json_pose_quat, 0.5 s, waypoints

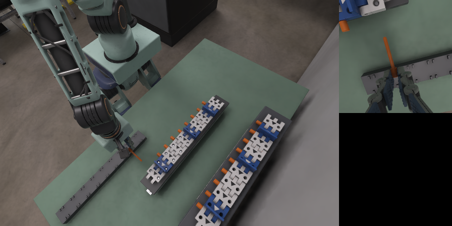R 319 -265 83, 0 -1 -100, 1 -100 1, 10. Base. Camera 598 -273 708, -36 30 -88, 74 66 -8
{"arm": {"position": [0.319, -0.265, 0.083], "rotation": [0.005, 1.000, 0.005, -0.001], "gripper": 0.010}, "base": [0.000, 0.000, 0.000]}

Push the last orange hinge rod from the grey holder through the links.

{"arm": {"position": [0.351, -0.247, 0.082], "rotation": [0.001, 1.000, 0.005, -0.001], "gripper": 0.000}}
